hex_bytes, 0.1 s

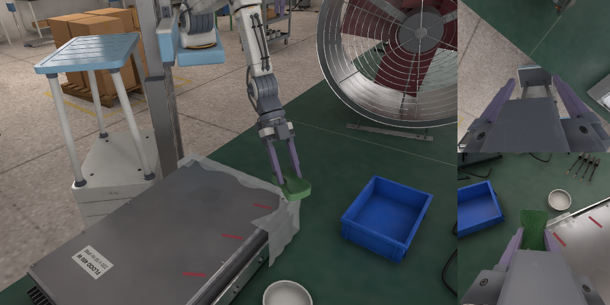R 130 502 675, 22 82 -53, -92 0 -38, 42. L 196 217 1428, 0 100 0, 10 0 -100, 80. Camera 698, -3 53 85, 100 5 0

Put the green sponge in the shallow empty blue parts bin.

87770A85A84D80979D8068007FF800800800800000
